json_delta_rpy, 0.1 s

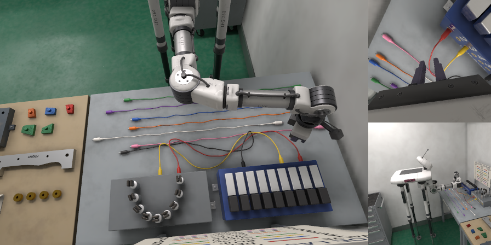R 660 428 92, 6 12 -99, 90 -44 0, 22. Base. Camera 945 106 824, -38 -10 -92, -10 99 -6

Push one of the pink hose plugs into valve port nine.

{"arm": {"position": {"x": -9.7, "y": 20.2, "z": -0.6}, "rotation": {"roll": 0.4, "pitch": -0.3, "yaw": 6.2}}}
